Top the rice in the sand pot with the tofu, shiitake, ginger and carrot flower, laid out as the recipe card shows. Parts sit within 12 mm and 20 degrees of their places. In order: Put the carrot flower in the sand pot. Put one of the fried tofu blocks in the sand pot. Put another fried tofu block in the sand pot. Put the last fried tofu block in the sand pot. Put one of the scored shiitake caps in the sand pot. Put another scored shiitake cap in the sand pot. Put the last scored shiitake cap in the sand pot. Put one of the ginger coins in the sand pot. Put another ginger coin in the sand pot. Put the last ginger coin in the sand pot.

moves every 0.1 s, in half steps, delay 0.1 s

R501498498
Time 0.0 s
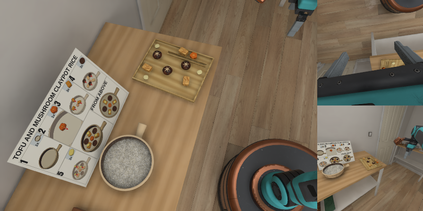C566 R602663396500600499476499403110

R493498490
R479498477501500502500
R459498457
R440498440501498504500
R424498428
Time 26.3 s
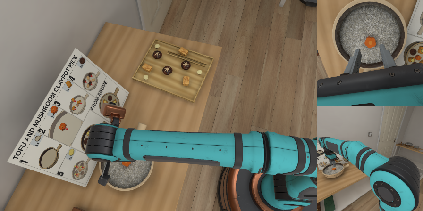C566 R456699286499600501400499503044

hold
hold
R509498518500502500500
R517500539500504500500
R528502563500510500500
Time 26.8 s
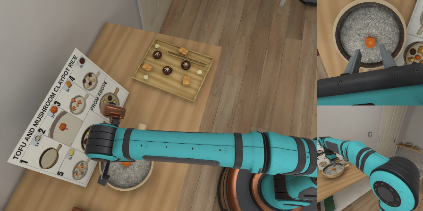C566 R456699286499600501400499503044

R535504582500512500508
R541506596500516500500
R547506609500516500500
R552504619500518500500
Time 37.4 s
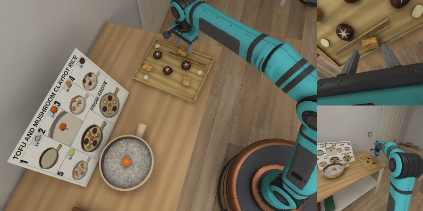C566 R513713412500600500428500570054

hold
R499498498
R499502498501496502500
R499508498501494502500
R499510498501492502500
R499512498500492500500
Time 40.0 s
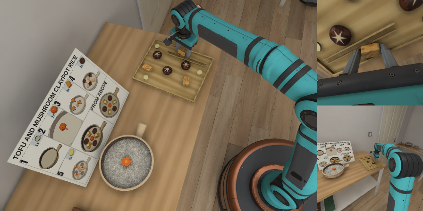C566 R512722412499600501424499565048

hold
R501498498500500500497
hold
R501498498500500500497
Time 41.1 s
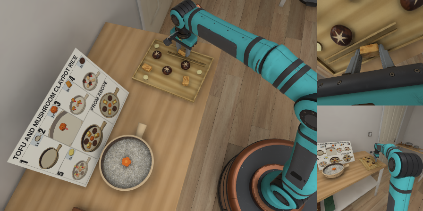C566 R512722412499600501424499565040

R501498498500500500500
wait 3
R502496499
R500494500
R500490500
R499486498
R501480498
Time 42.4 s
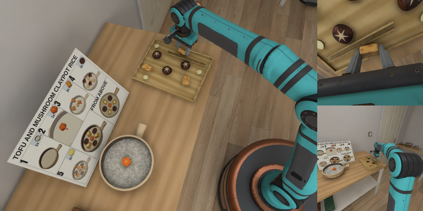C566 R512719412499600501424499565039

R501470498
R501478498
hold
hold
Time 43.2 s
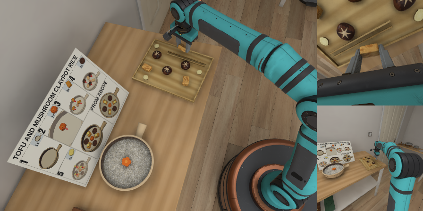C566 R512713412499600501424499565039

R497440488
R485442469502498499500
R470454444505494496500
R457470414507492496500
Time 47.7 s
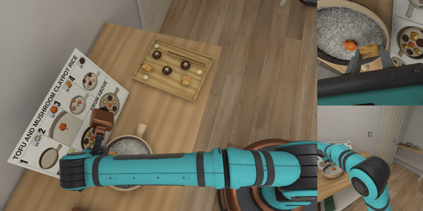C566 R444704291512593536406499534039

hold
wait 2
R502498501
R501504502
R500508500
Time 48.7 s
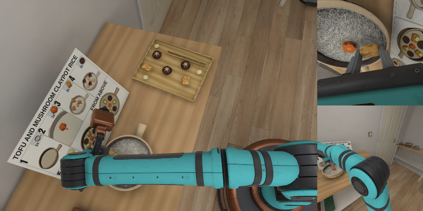C566 R444706291512593536406499534039

R500512500
R502512499
R504512501
R504510501
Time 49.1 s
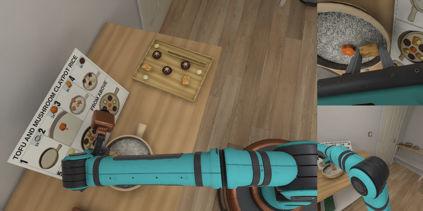C566 R444708291512593536406499534039

R504506501
R502504501
R502502499
R502502499
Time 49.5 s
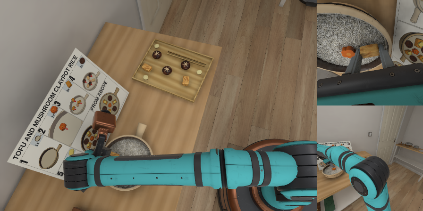C566 R444710291512593536406499534039

R502502499
R501502502
R501502502
R502498501
hold
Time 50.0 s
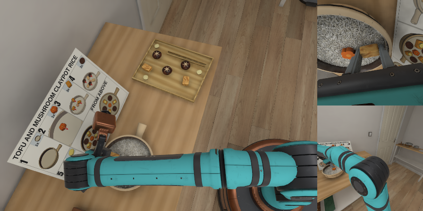C566 R444710291512593536406499534039

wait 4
R502498499500500500505
R500498500500500500504
hold
R501492502
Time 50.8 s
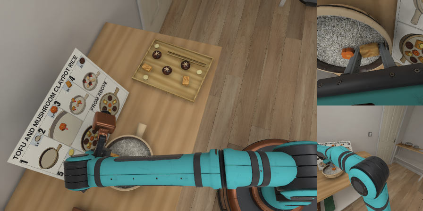C566 R444711291512593536406499533043

R502486501
R502474499
R501462498498500501500
R501456496490500503500
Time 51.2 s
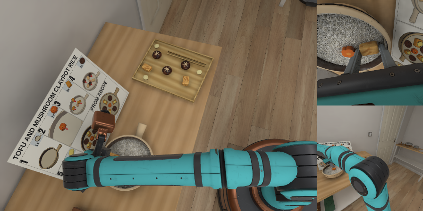C566 R444708291512593536406499533043

R503460495479500508500
R503464495470500510500
R502468493464500512500
R502472493466500512500
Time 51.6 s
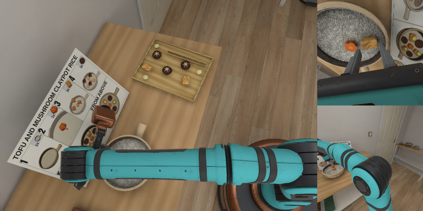C566 R444702290508596525406499534043

R501478496470500510500
R501484496477500508500
hold
hold
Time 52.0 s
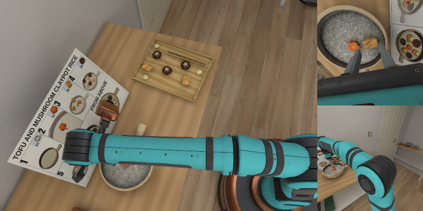C566 R443700289503599510406499534043

hold
hold
R517498516500498500500
R532500535
R552502558498496501500
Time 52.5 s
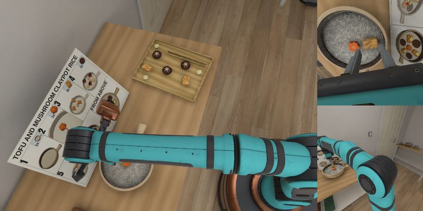C566 R444699289502600508406499534043

R566506573498496501497
R574508587498494501500
R583506595498494501500
R585504603498492501500
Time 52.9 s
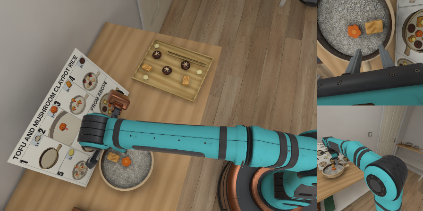C566 R453700299502600507405500531040

R586500607499492502500
R586502609498492501500
R588502608498494501500
R590502608498494501500
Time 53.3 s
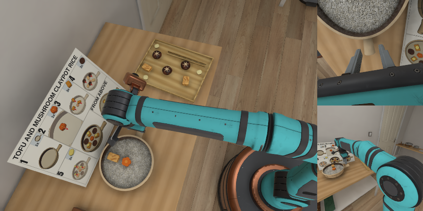C566 R466701316501600506404499527040

R590498606498494501500
R589496604498494501500
R589494604498494501500
R587496603498494501500
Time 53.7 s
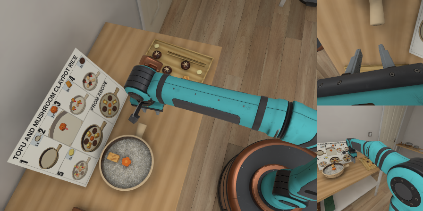C566 R481702333500600504403499524040

R586496601498492501500
R588498600498492501500
R591502603498492501500
R593510605498494501500
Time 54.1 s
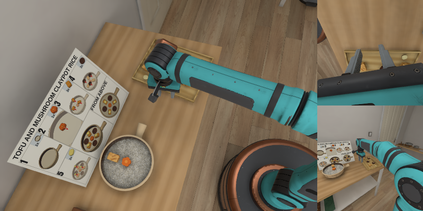C566 R494702350499600502402499520040

R590518601500494500500
R578534588500494500500
R562550572
R543564548500496500500
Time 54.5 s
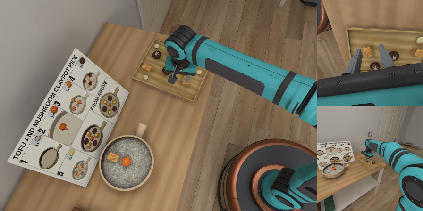C566 R509704366499600500401499516040

R526568526
R511562511
R505552505
R501540502
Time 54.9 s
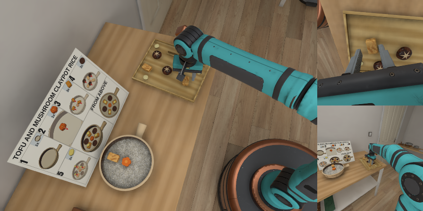C566 R514715373499600500401499514040

R500532500
R499522498
R499516498
R502508499
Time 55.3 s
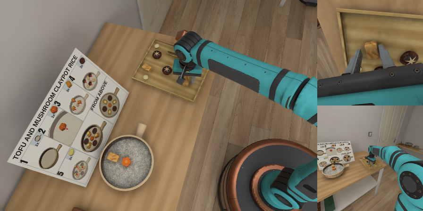C566 R514722373499600500401499514040

hold
hold
R501498498
hold
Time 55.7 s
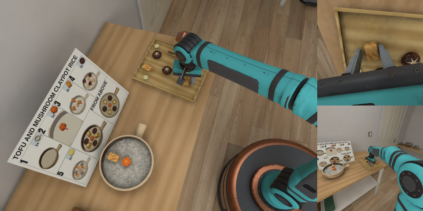C566 R514723374499600500401499514040

hold
hold
hold
R500496494
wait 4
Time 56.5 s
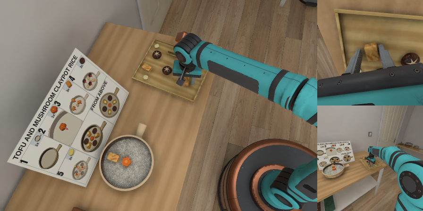C566 R514723373499600500401499514040

R497498503500500500497
R493498506
R494498508500500500497
hold
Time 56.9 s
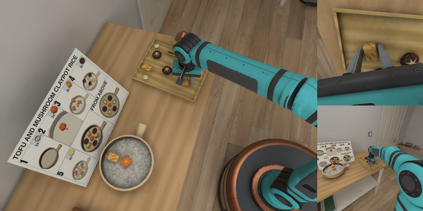C566 R513723374499600500401499514034

R500496500500500500497
hold
R501496498500500500497
hold
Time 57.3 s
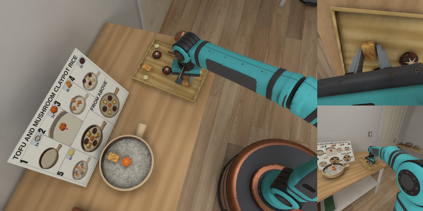C566 R513723374499600500401499514028

R501496498500500500497
hold
R501498498500500500497
R501496498
R502494499502500499497
R501488498
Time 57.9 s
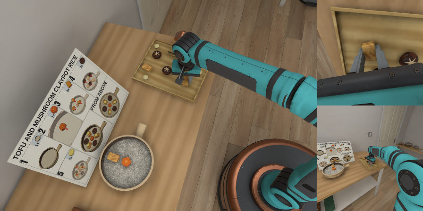C566 R513723374499600499401499514026

R501482498
R501474498
R501468498501500502497
R501458498
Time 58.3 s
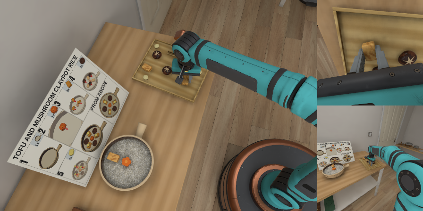C566 R513721374500600500401500514026

R501444498
R497430490500502500500
R488420478500504500500
R474426451499510498500
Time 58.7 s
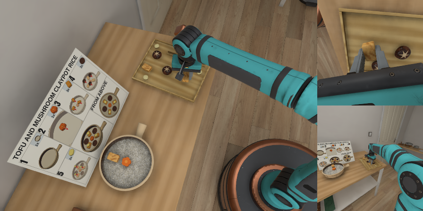C566 R513712374499600500401499515025

R456440423500520500500
R444458402500526500500
R436472389500530500500
R434480381498530501500
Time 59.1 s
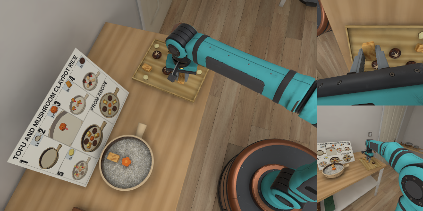C566 R507703364499600501403499523025

R434486375498530501500
R436488375498530501500
R435490377500530500500
R432490382500530500500
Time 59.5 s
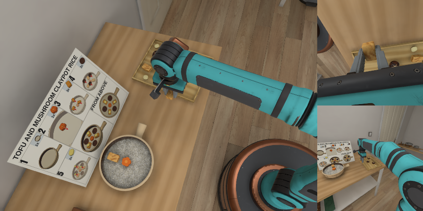C566 R495700343499600501409499541025

R432490384498530501500
R432490384498530501500
R432490384498530501500
R430490382498530501500
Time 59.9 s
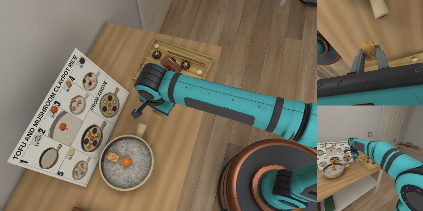C566 R485699327500600501416499554025

R428492381498530501500
R430494382498530501500
R436500389498530501500
R449512406498526501500
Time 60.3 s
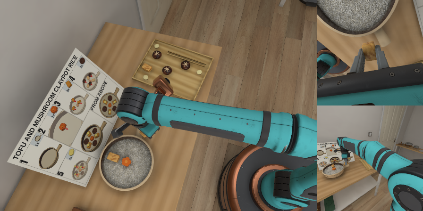C566 R473698308500600501427499568025

R462528430
R478542456
R490548478
R500544492500502500500
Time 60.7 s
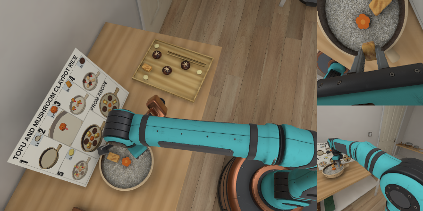C566 R466702295500600501435499576025

R503536497
R504528499
R502522499
R502516499
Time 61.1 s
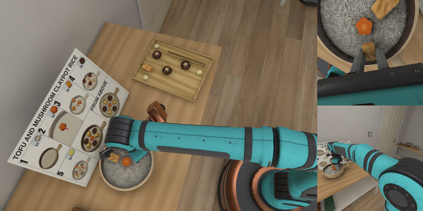C566 R466708294500600501435499576025

R502512499
R504506499
hold
hold
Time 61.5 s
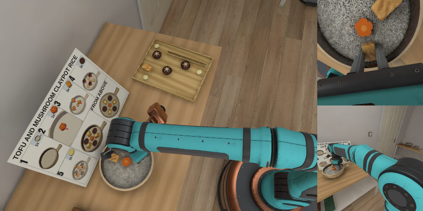C566 R466711294500600501435500576025

hold
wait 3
R503498503
hold
hold
